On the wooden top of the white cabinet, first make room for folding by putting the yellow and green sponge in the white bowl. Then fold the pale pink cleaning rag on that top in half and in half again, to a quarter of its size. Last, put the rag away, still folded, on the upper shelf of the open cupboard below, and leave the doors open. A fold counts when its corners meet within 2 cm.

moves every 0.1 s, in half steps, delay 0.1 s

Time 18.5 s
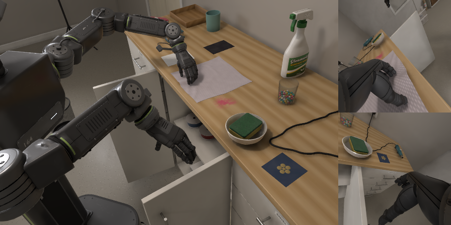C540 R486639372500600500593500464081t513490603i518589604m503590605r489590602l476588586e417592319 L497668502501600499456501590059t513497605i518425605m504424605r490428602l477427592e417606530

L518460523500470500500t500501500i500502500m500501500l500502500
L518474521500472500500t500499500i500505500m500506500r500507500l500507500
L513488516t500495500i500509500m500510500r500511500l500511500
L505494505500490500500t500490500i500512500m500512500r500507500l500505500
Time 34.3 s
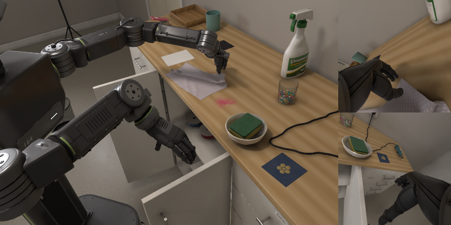C540 R486639372500600500593500464081t513490603i518589604m503590605r489590602l476588586e417592319 L536667505501600502446502416026t513480604i518442605m503441605r489441602l477440592e450612506

hold
hold
hold
hold
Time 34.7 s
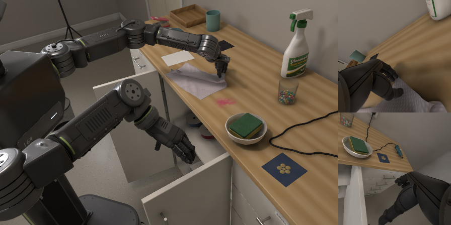C540 R486639372500600500593500464081t513490603i518589604m503590605r489590602l476588586e417592319 L536669505501600501447502415026t513480604i518442605m503441605r489441602l477440592e450613506

hold
L496500499
hold
L496502499
L498504498
L498504498
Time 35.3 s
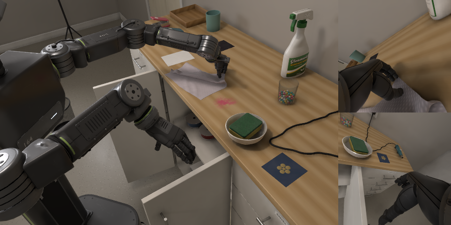C540 R486639372500600500593500464081t513490603i518589604m503590605r489590602l476588586e417592319 L536670505501600501447502415026t513480604i518442605m503441605r489441602l477440592e450613506

hold
hold
Lt500501501
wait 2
Lt500495500i500505500m500505500r500505500l500505500
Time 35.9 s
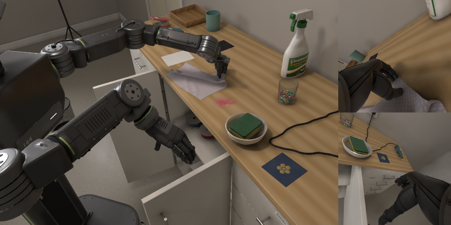C540 R485639372500600500593500464081t513490603i518589604m503590605r489590602l476588586e417592319 L536670505501600501447502415025t513479605i518441605m503441605r489441602l477440592e450613506

hold
Lt500495500i500505500r500505500l500505500
L498502500t500495500i500505500m500505500r500505500l500505500
Lt500495500i500505500m500505500r500505500l500505500
